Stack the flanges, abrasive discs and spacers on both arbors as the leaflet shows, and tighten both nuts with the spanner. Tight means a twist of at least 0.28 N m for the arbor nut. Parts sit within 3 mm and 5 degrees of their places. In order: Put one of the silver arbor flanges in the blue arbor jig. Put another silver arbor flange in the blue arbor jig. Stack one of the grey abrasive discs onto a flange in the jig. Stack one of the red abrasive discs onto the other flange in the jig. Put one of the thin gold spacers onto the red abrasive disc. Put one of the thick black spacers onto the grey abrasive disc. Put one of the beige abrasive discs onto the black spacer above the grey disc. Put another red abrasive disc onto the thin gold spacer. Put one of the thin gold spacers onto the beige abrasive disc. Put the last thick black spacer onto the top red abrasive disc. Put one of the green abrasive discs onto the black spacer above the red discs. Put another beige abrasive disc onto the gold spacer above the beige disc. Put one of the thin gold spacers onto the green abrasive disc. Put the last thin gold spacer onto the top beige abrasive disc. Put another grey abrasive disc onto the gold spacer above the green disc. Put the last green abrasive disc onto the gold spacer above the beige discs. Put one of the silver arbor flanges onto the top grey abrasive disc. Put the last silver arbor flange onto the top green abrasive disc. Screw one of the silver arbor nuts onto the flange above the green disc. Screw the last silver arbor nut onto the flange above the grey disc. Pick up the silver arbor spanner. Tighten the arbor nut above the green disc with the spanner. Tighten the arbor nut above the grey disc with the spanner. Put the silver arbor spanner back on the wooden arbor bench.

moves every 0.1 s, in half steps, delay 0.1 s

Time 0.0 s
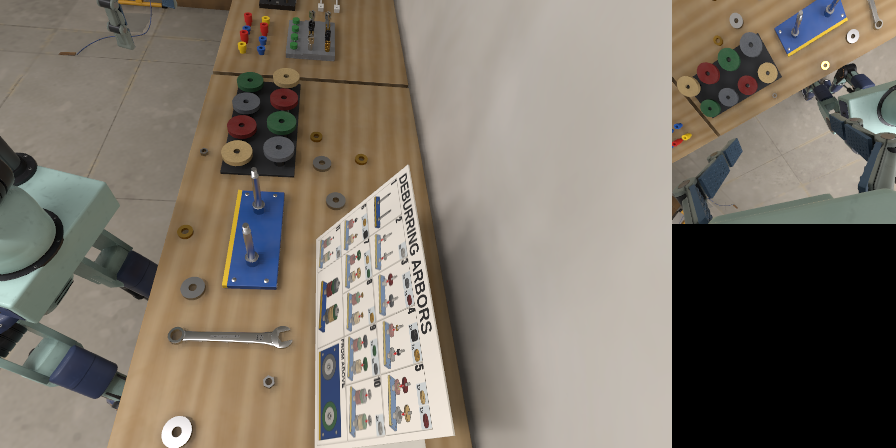C556 R424602421496600499477498403138e388529343

hold
R510494490501498501500
R525484474504498504500
R543490453506496508500
R555510434504494513500
R559530421503494514500
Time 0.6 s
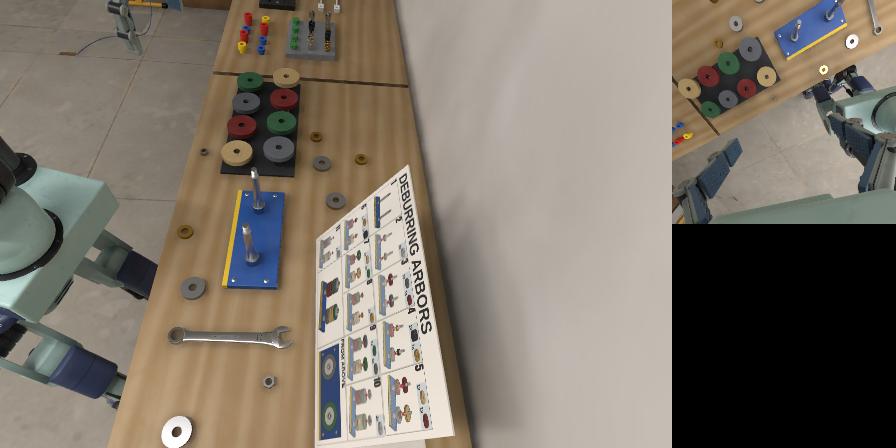C556 R432601411490599502480500402138e384529341

R555540420502494513500
R547544417499496510500
R541548414499498507500
R534550413500498506500
R528552410499498504500
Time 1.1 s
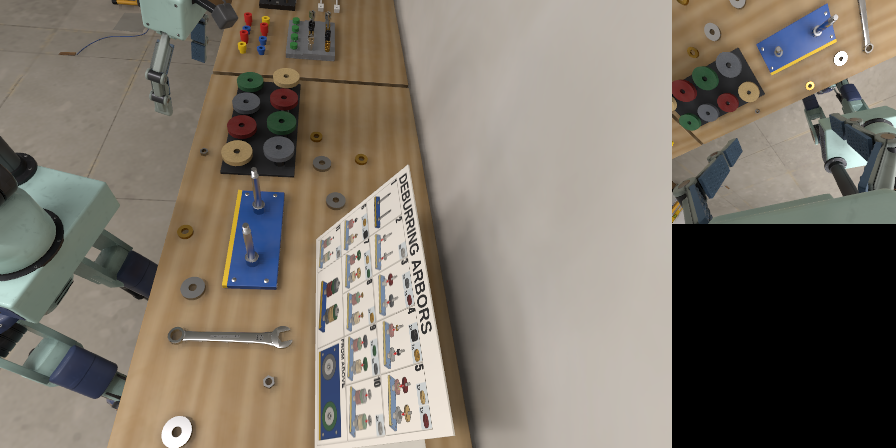C556 R444614388480598504484501401138e386529339

R524554412
R518556415499500501460
R513558415499500501460
R508560414499502499460
R503562417499502496460
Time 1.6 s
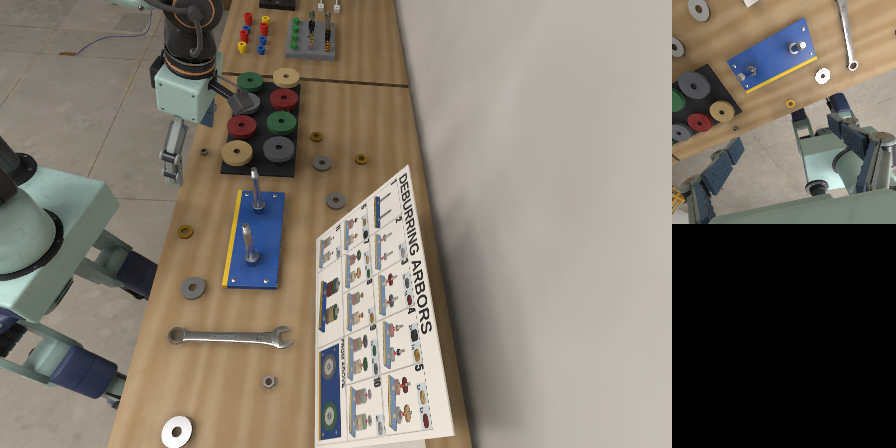C556 R449630364478597504484500401121e387529336

R497564419499502496460
R493568421497502494464
R489572422496502493500
R485576430497504492500
R485582438498504493500
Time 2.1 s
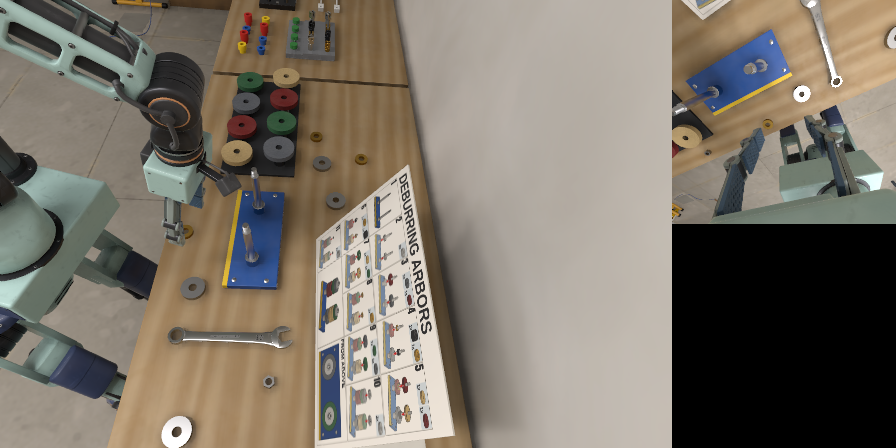C556 R446649343483598504481500402072e387529334

R485588447499504496500
R488592458
R491586469497502497500
R494572480e554520461
R497546492499502499500
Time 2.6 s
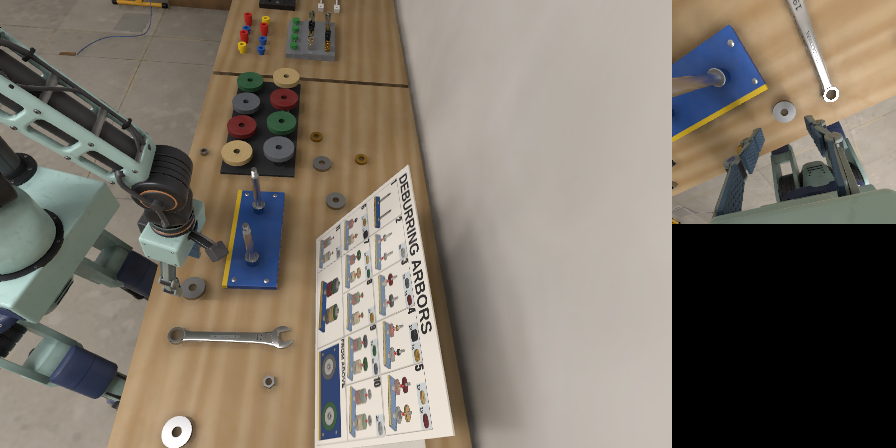C556 R443672333485599503479500402072e402533323

R500518497
hold
hold
R500500500
hold
hold
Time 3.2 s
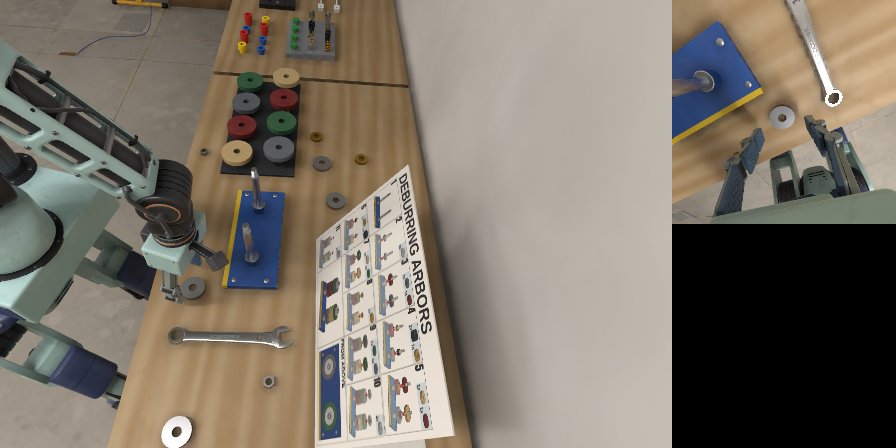C556 R443675332485599503478500402072e404534322

R500520500
R503538500
R504542501
R503534500
R500522500
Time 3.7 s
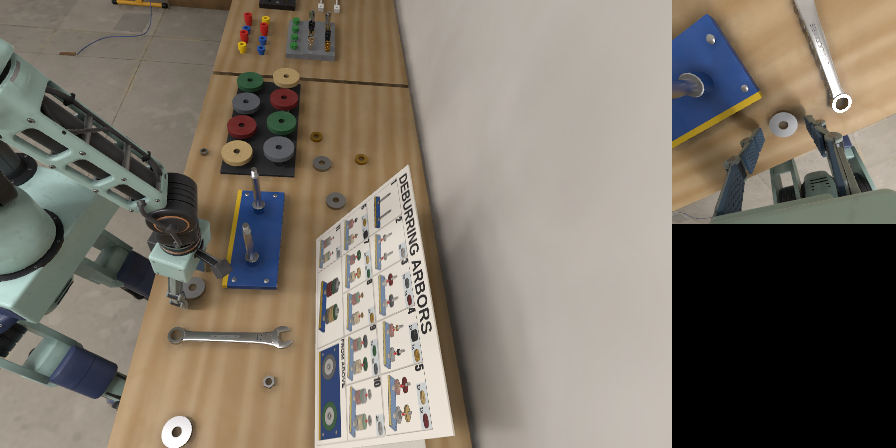C556 R443683332485599503478500402072e412537318

hold
hold
R500498500500500500464
hold
hold
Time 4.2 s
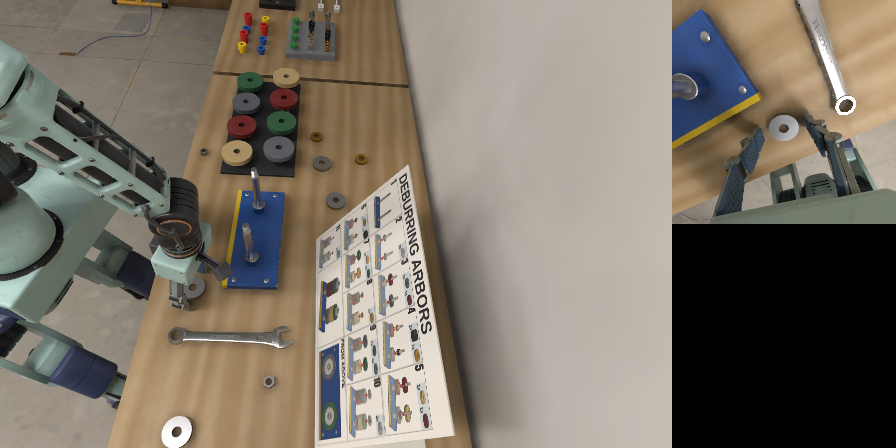C556 R443684333485599503478500402065e413538318

hold
hold
hold
hold
hold
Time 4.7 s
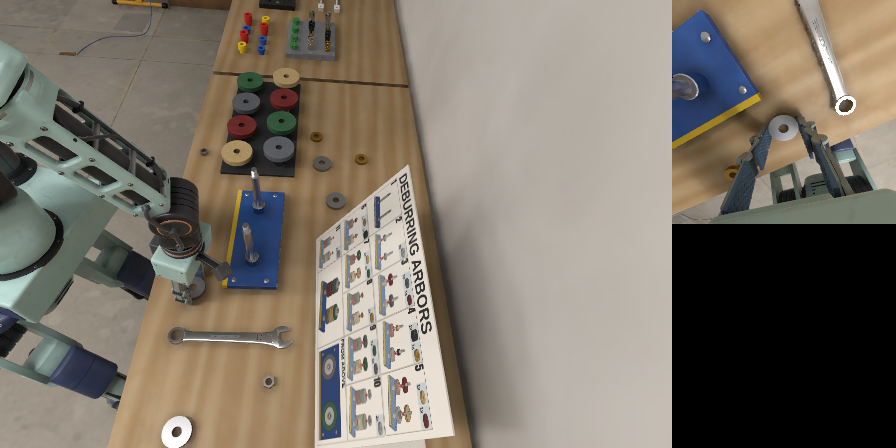C556 R443684333485599503478500402046e413538318

hold
hold
R501472499
R503440500
R510414501
R521402504500500500500
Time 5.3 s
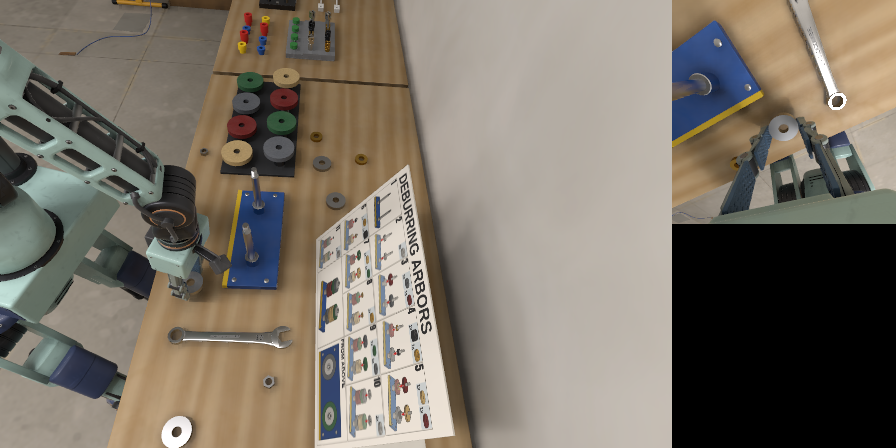C556 R444672333486599503478500402046e402533323

R535402506
R547406509
R558412512
R568418513
R578426514
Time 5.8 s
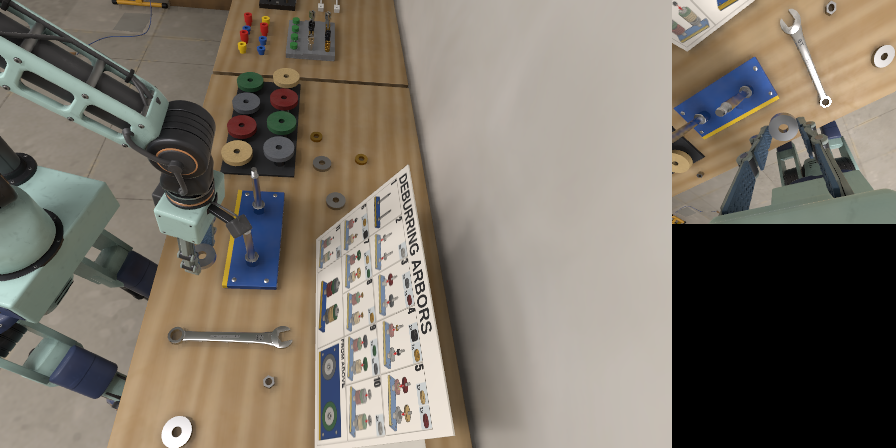C556 R458647335485599503478500402046e395530328

R579436516
R571450513
R557464510
R533482507
hold
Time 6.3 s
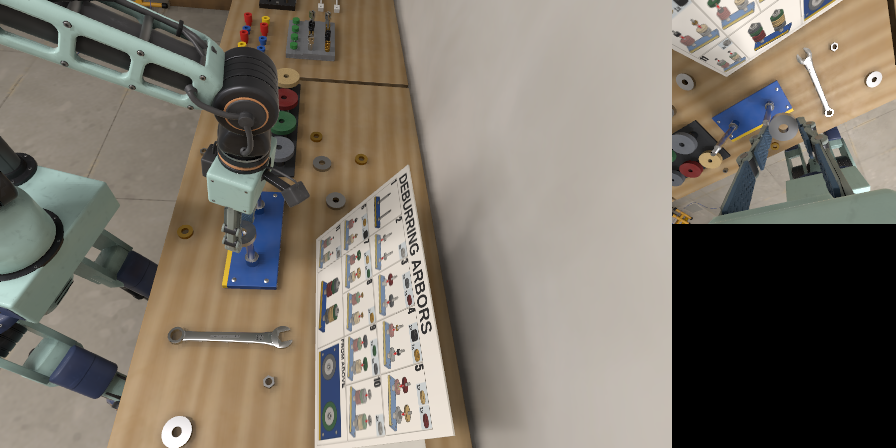C556 R474635338485599503478500402046e404533324

hold
hold
hold
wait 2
R495502526
R488510550
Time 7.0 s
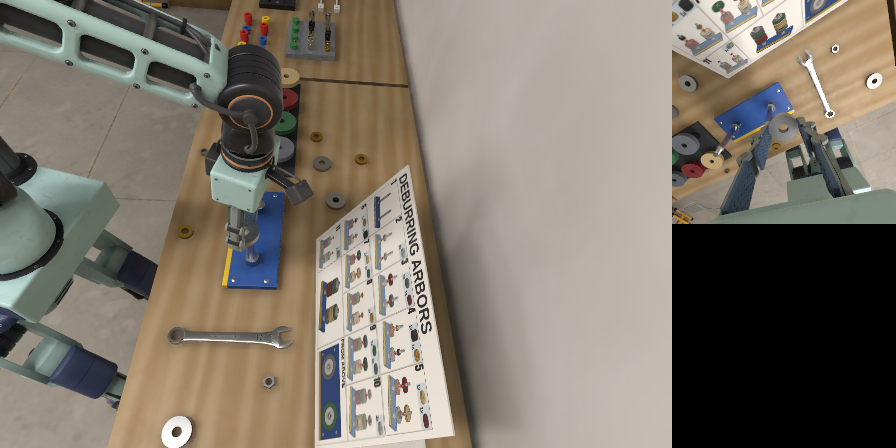C556 R474635338485599503478500402046e404533325

R485524553
R489536537e511504497
R495540520
R497536506
R500534500
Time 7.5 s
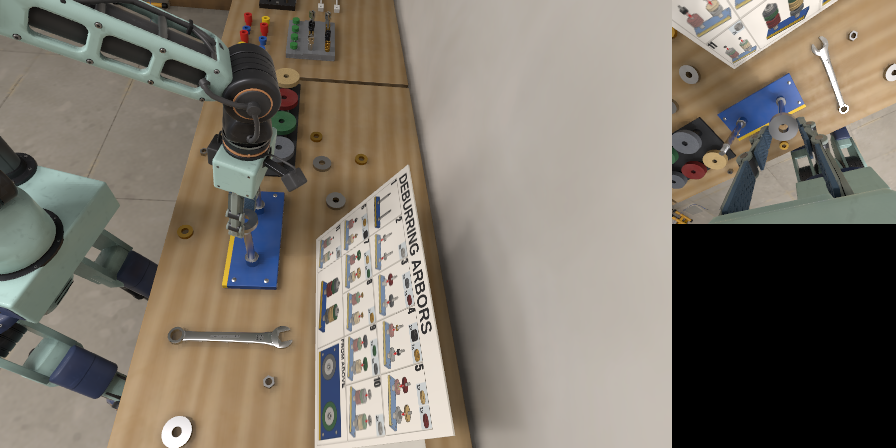C556 R472643348485599503478500402046e407534325

R500536500
R500546500
R500556500
R500568500
R500576500
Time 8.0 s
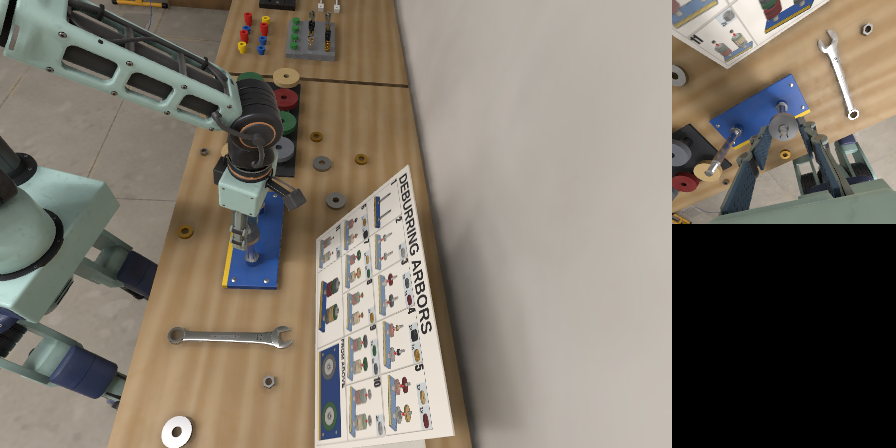C556 R472656348485599503478500402046e415538323

R500576500
R500566500
R499544499
R499524499
R500508500
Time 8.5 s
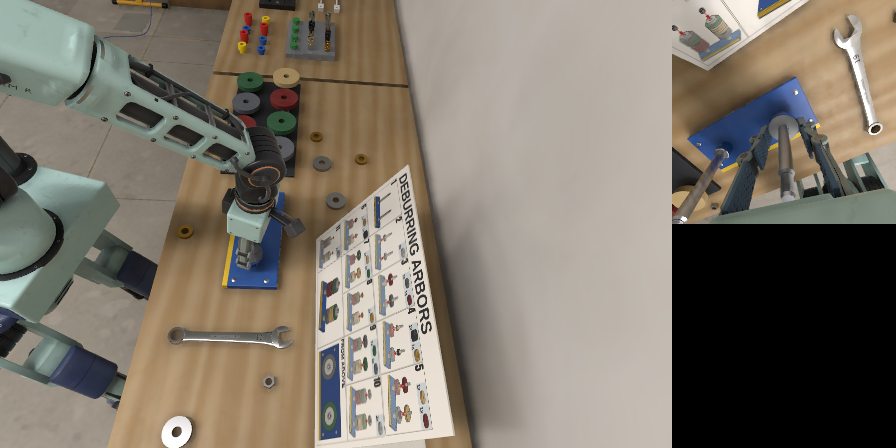C556 R472673348485599503478500402046e424543321

hold
hold
R500502500500500500517
hold
hold
hold
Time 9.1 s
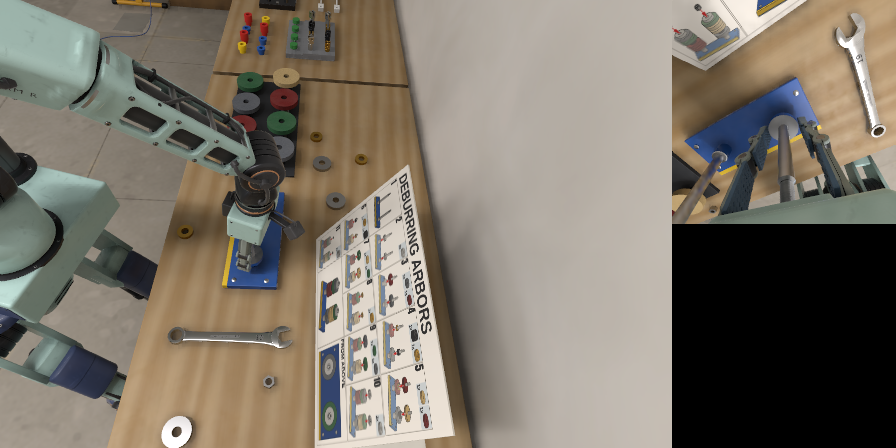C556 R472674348485599503478500402060e424544321

hold
hold
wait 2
R500468500
R500432500
R500406500500500497500
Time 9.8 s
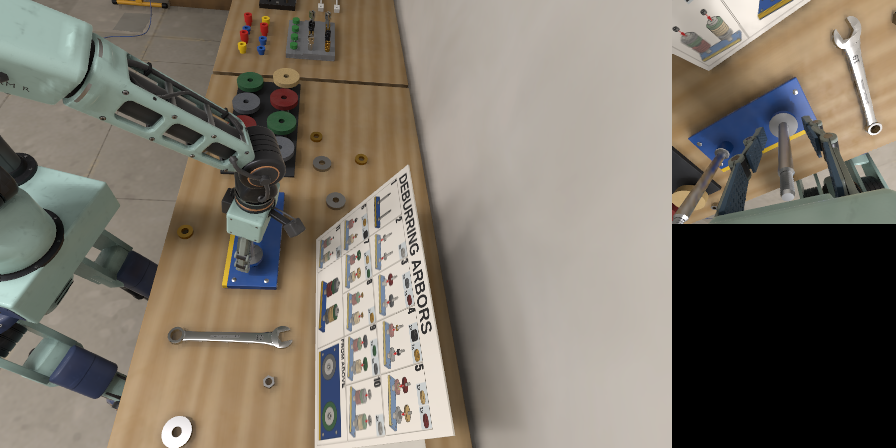C556 R472664348486599503478500402063e419541322

R500396500499500496500
R500392500499500496500
R503396506500500497500e445476514
R529430531500500497500e493496504
R555468558500500497500
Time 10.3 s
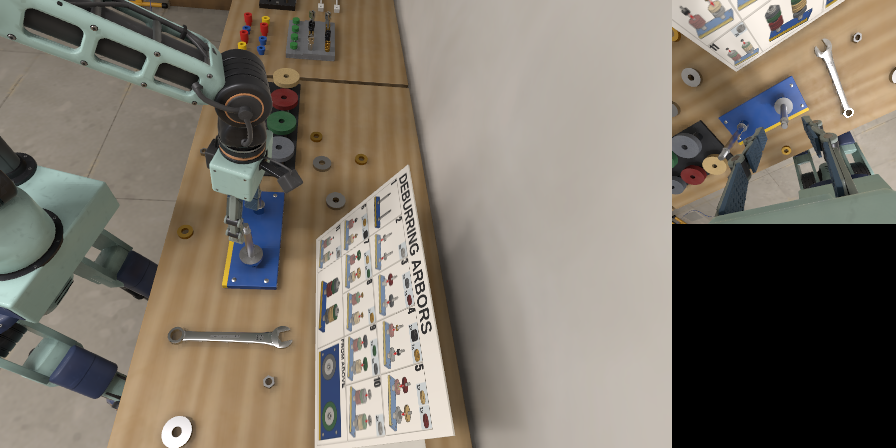C556 R476640352491600502478500402063e405533326

R569502578499500499500
R572520581499500496508
R572530578
R571536577500500494500
R571542577500500494500
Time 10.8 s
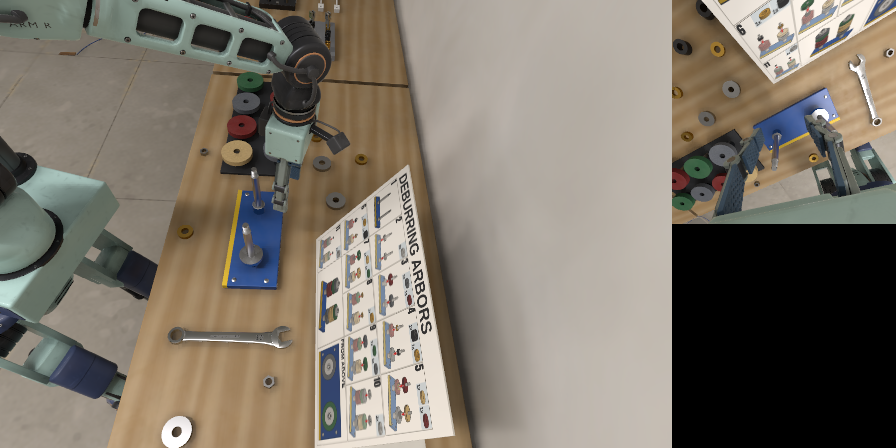C556 R494646371493600501478499402071e427544330

R566548575500500494500
R563556570500500492500
R561564567
R555574558501500493500
R546584550500500492500e547564535
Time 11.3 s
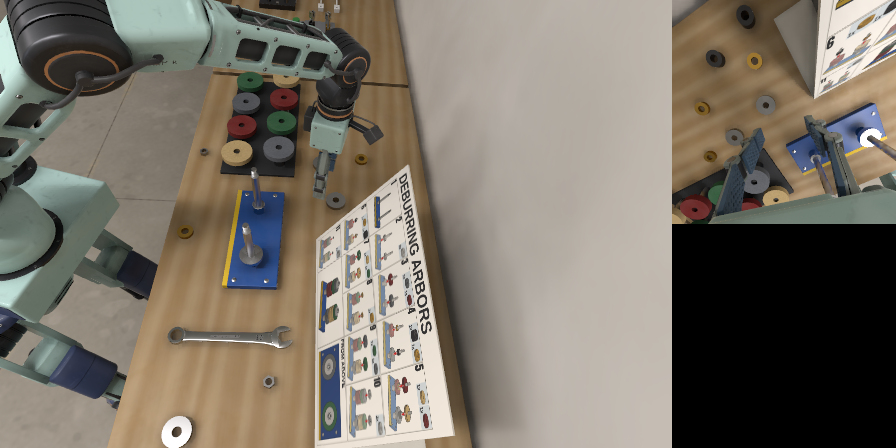C556 R511662389497600500478499402071e445561342

R530578532
R516564515
R507536504501500496500
hold
hold
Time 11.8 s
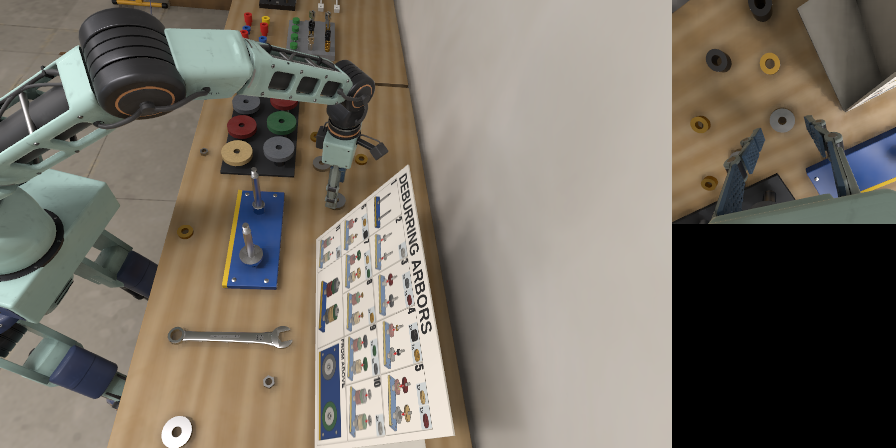C556 R515675394500600500478500402071e451570346

R500500500
hold
hold
R503520500
R506538500
R506544500
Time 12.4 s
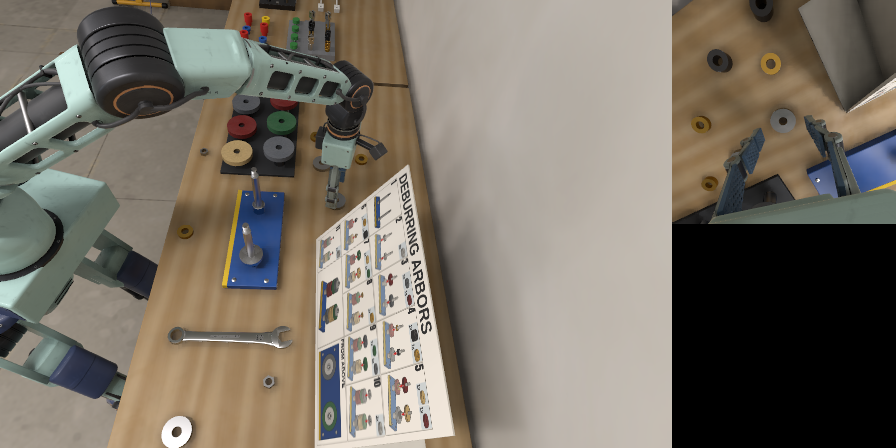C556 R515678394500600500478500402071e452572347

R503534500
R500520500
hold
hold
R500500500500500500464
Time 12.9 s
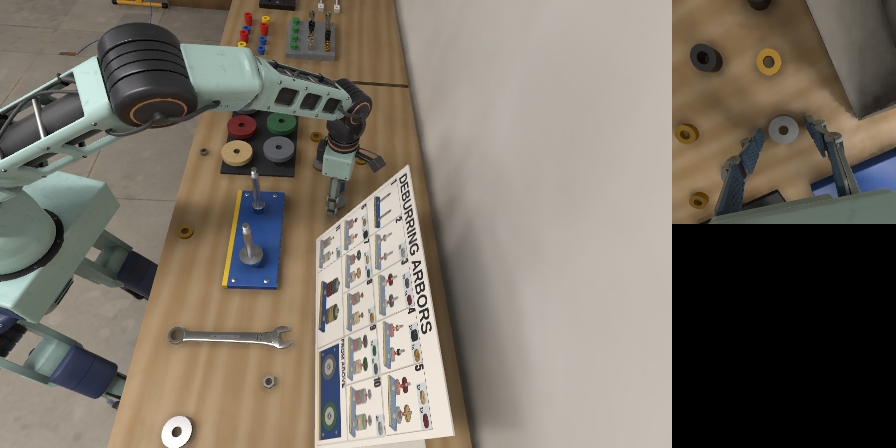C556 R516684394500600500478500402071e453574347

hold
hold
hold
hold
hold
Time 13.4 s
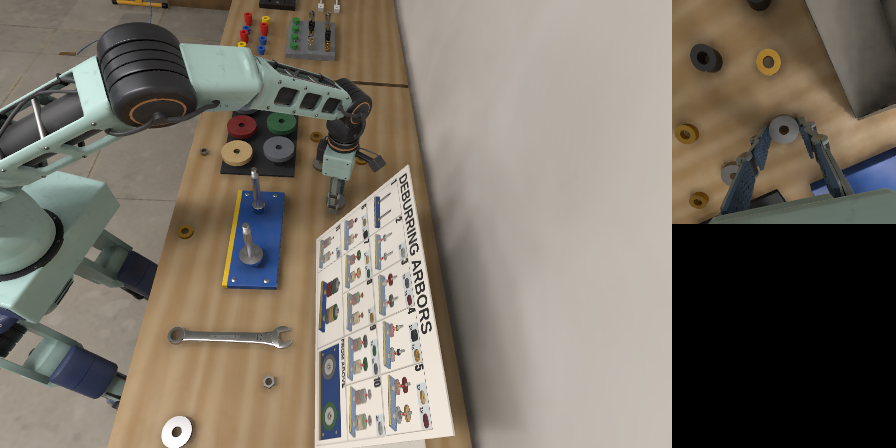C556 R516684394500600500478500402047e453574347

hold
hold
hold
hold
R499476501
R499448501
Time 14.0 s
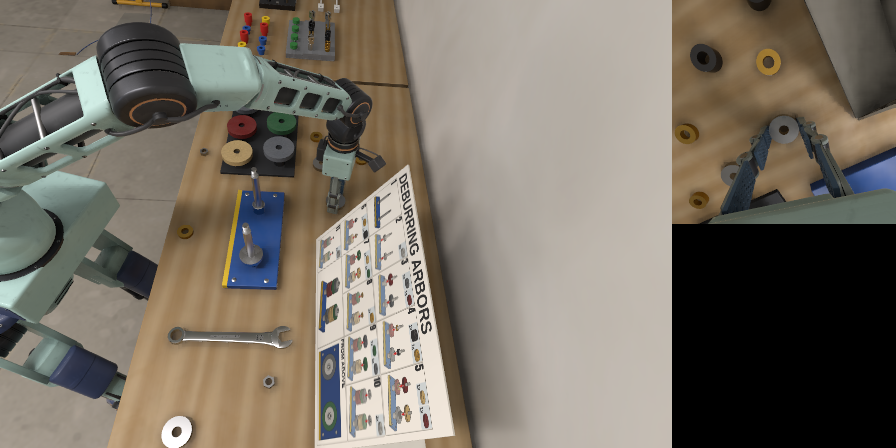C556 R516683394500600500478500402046e453573347

R490422496
R480412492
R466410486
R454414484
R444422480e450438471
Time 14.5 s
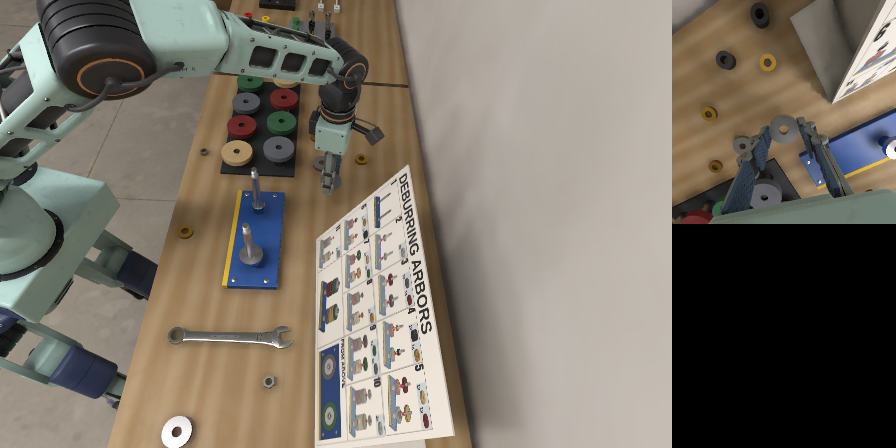C556 R509660392501600500478500402046e442558343

R437430478e446440470
R432436476e436442474
R425442474
R422446472
R423452473
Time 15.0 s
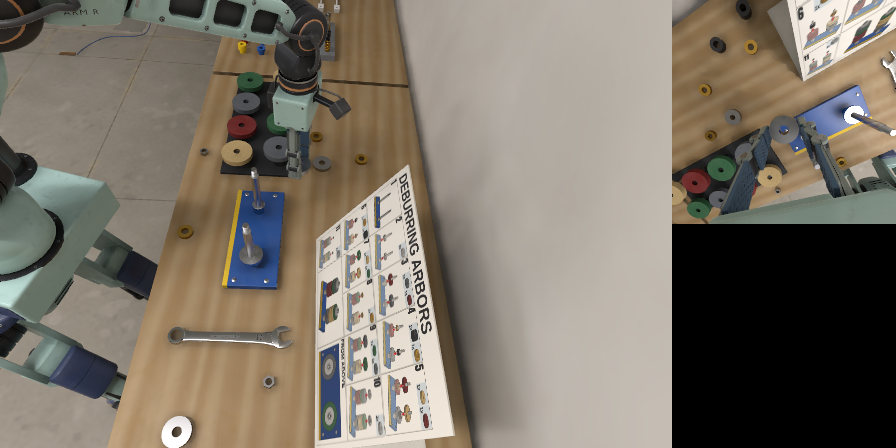C556 R490643385501600500478500402046e423541336

R435464476
R450476482
R473488491
hold
hold
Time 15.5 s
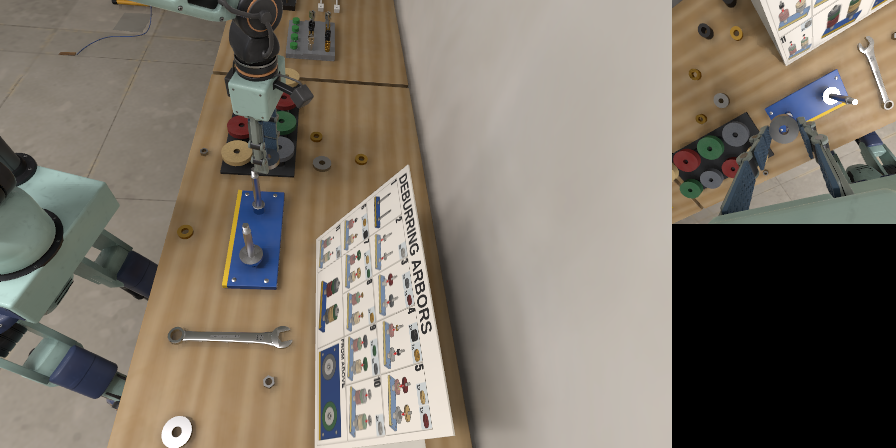C556 R478637381500600500478500402046e411535335

hold
R499500499
hold
hold
hold
R482502502
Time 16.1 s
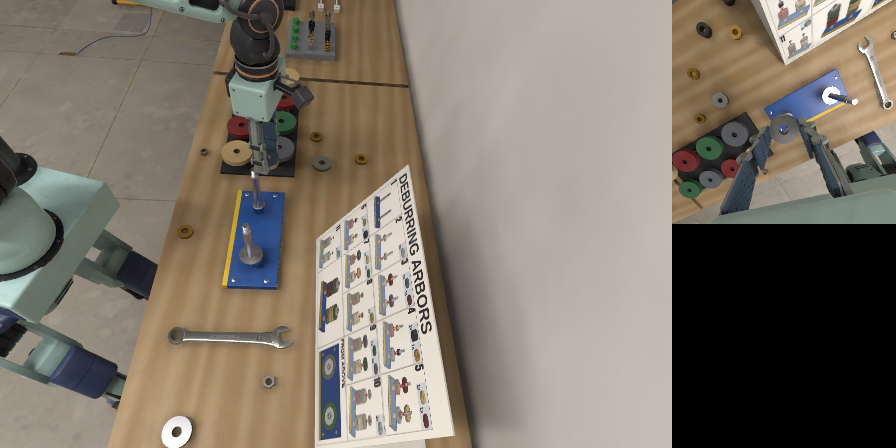C556 R478637381500600500478500402046e411535335

R465506502
R463516501
R473526502
R487532502
R497534500
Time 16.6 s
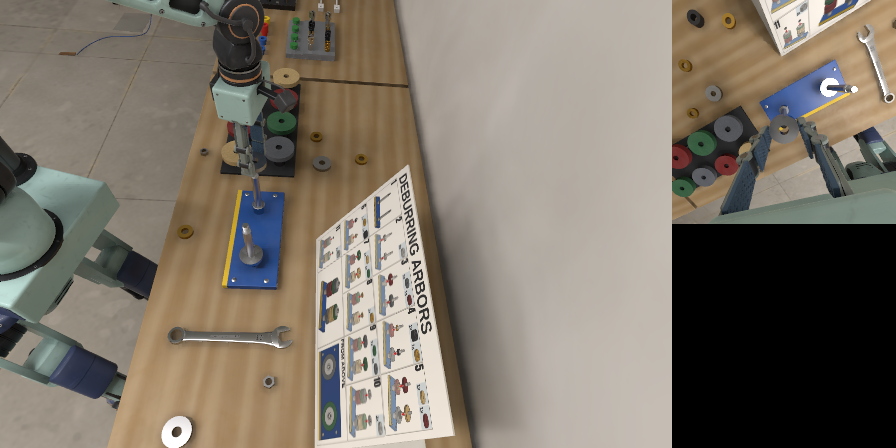C556 R471642382500600500478500402046e407534336

R500534500
R499538499
R500544500
R500556500
R499572499
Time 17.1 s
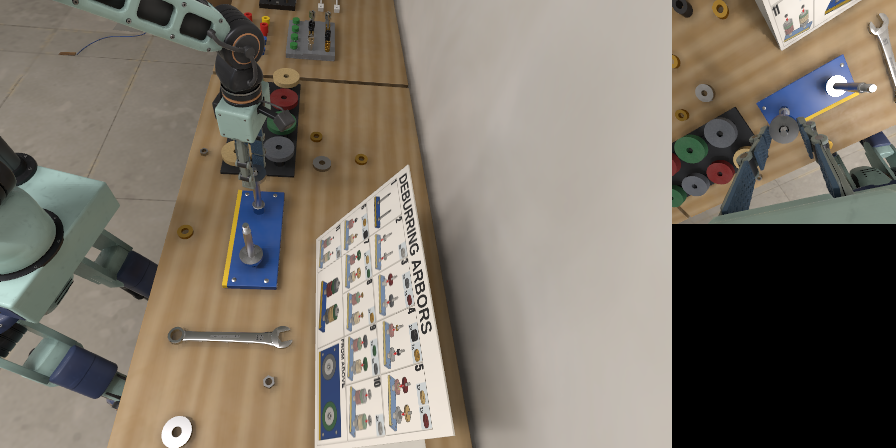C556 R471653382500600500478500402046e414537336

R499578499
R499576499e548526502
R499566499
R499546499
R499524499
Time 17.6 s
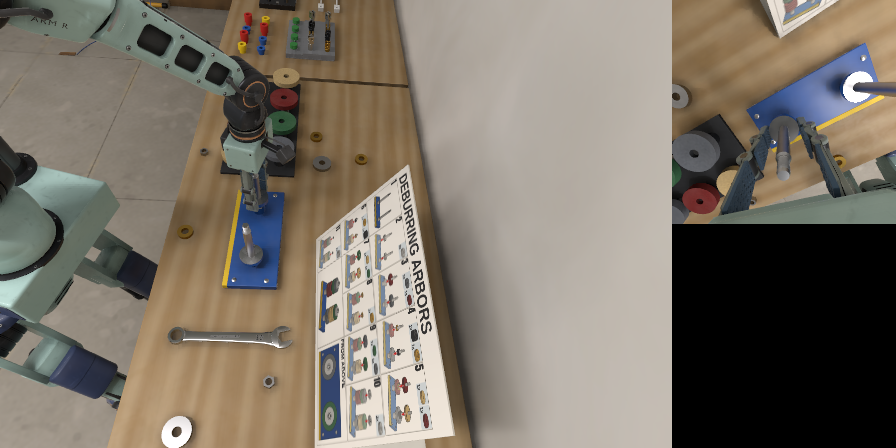C556 R471673382500600500478500402046e425543338

R499508499
hold
hold
R499504499500500500517
hold
hold
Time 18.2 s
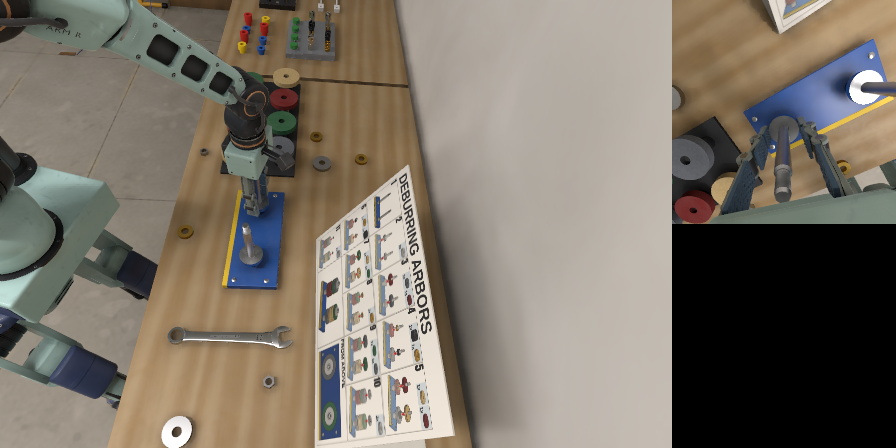C556 R471674382500600500478500402050e426543338

hold
hold
hold
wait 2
R500468500500496500500
R500434500500490500500
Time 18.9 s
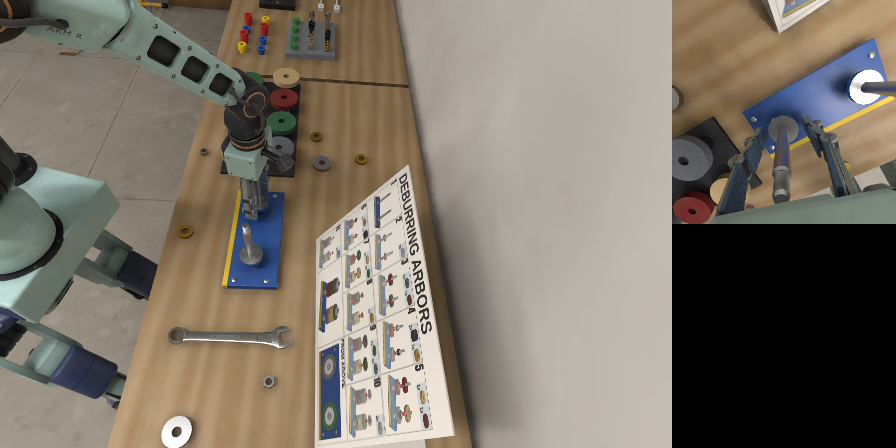C556 R471672382500600500479500402064e424542337

R501414499500480500500
R503410500500472500500
R500410500499466501500
R500410503499464501500
R503422520499464501500
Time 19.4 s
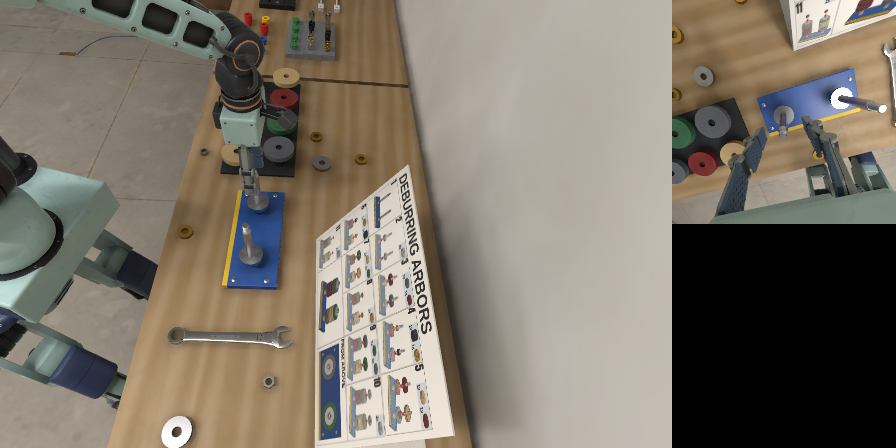C556 R471648382501600500505500400064e411535334

R506436539499464501536
R511468563499464501500
R513498582501462501500
R514520589501464501500
R513530587500466500500e570542531
